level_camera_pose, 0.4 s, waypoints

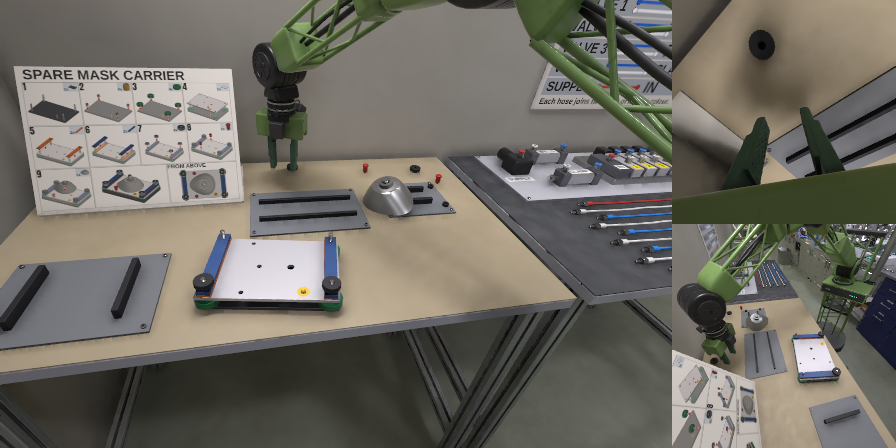R -110 397 787, 0 100 -1, 98 0 -20, 41. Base. Camera 446, 3 58 81, 100 -6 0
R473599447500600499598500480041 B500500500

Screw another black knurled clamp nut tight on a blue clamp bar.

R476603467500600500600500499041
